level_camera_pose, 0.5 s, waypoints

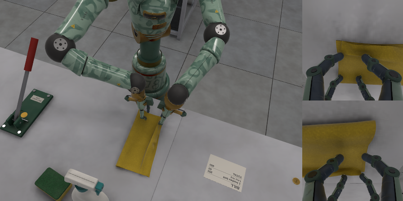R 17 801 520, 23 97 -7, 29 0 96, 22, tips 0 -16 97, 0 16 97. L 71 802 502, -23 97 7, -28 0 -96, 22, tips 0 16 96, 0 -16 97. Camera 825, 3 81 59, 100 -4 0
R504700380523597493529500596022t500500500i500500500 L518701376477597507472500404022t500500500i500500500

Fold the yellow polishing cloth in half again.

R503703381523597493529500596022 L518704376477597507472500404022i500500499
